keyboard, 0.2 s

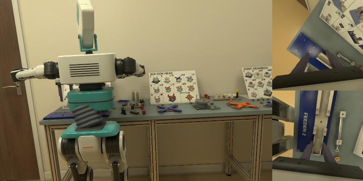R -276 403 1455, 0 100 0, 1 0 100, 40. L -558 310 1486, 0 100 0, 69 0 72, 74. Base. Camera 434, -1 18 98, 100 5 0

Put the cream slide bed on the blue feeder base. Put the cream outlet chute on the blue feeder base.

R> z20
